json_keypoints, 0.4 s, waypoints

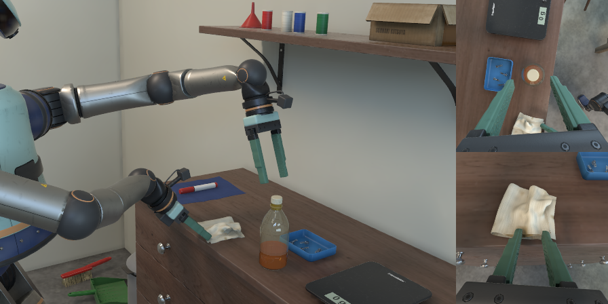R 449 259 16, 54 48 -69, 64 -77 -4, 33. L 629 169 216, 29 -19 -94, -52 -85 2, 60. Camera 727 -935 581, -17 95 -28, 98 19 3
{"right": {"points": [384.0, 201.4, 99.6, 431.8, 279.0, 17.2, 465.4, 238.6, 15.3]}, "left": {"points": [594.2, 192.5, 328.4, 607.6, 134.9, 216.5, 649.8, 203.4, 215.2]}}

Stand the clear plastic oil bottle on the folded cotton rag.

{"right": {"points": [384.7, 201.6, 96.2, 431.9, 279.0, 13.3, 465.3, 238.5, 11.2]}, "left": {"points": [603.0, 186.4, 282.1, 616.1, 128.8, 170.2, 658.4, 197.2, 168.9]}}
